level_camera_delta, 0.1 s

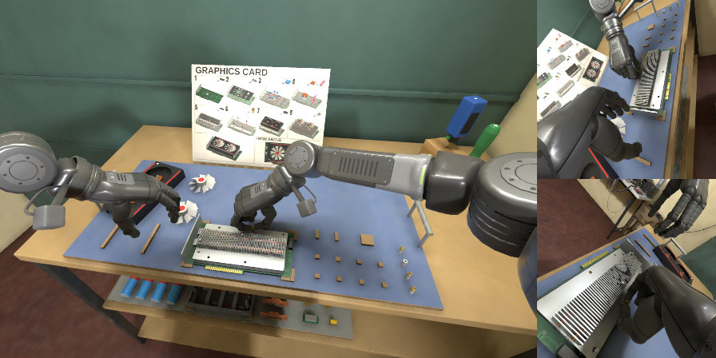R -49 485 352, -9 100 -1, -99 -9 -11, 0, tips 17 35 106, 19 56 108, 7 43 71, -10 40 63, -22 39 57. L -235 395 302, 0 100 0, -85 1 -53, 58, tips 15 -10 124, 21 -83 126, 4 -83 125, -12 -84 122, -27 -85 109. Base. Camera 515, -1 68 74, 100 2 0

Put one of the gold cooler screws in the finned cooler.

R499502500t500501500i500498499m500500500r500500500l500500501 L500500500500500500501t500500500i500499500m500500500r500500500l500500500 B500500500
